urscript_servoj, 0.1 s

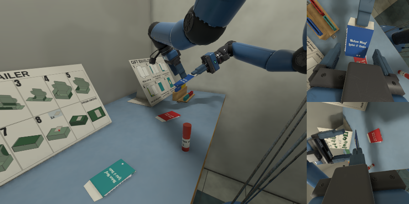R joints 27 -6 109 58 -90 15, 470 -200 201, 48 70 -52, -30 -43 -85, 0. L joints -27 36 64 32 -102 -91, 516 -132 204, -29 -43 -85, -83 56 0, 85. Torso joints 746. Base. Camera 126 468 321, 65 -68 -35, -73 -69 -2
servoj([0.4631, -0.1080, 1.8957, 1.0061, -1.5695, 0.2586]) # right
rq_move(255) # right
servoj([-0.4652, 0.6246, 1.1159, 0.5548, -1.7866, -1.5963]) # left
rq_move(24) # left
set_torso([0.746])
set_base([0.000, 0.000, 0.0000])

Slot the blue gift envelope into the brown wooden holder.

servoj([0.3757, -0.0710, 1.9701, 0.7785, -1.5159, 0.4545]) # right
servoj([-0.4277, 0.4849, 1.3376, 0.5309, -1.7665, -1.3941]) # left
set_base([0.000, 0.000, -0.0002])
